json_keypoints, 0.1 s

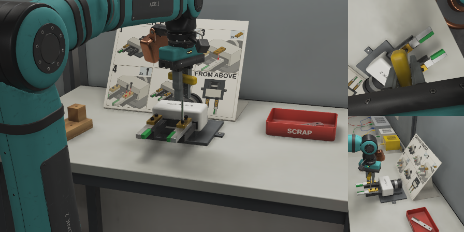R 534 -92 151, -1 0 -100, -87 49 0, 17. Base. Camera -666 -395 536, 91 25 -34, 26 -97 -2
{"arm": {"points": [535.1, -91.7, 270.6, 550.7, -101.1, 150.5, 518.1, -82.9, 150.7]}, "base": [0.0, 0.0, 0.000]}

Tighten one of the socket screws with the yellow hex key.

{"arm": {"points": [533.2, -93.0, 269.5, 537.1, -101.9, 149.5, 529.4, -83.2, 149.6]}, "base": [0.1, 0.0, 0.000]}
